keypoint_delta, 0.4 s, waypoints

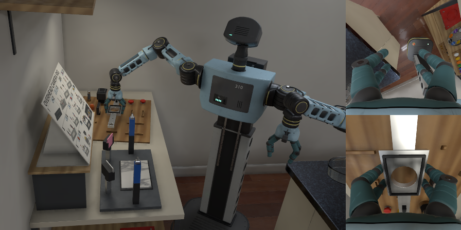R -263 902 1740, -1 100 0, -100 -1 -5, 73, tips 19 -43 131, 19 46 131, -19 46 131, -19 -43 131. L 478 678 1047, 0 100 0, -89 0 46, 60, tips 19 38 131, 19 -38 131, -19 -37 131, -19 38 131. Base. Camera 978, 4 46 89, 100 -9 0

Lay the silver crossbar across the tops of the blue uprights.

R520348466484499501514499500t500535492i500446483m500447484r500552482 L501500500495500502503500497t500500500i500501500m500500500r500500500 B500500500
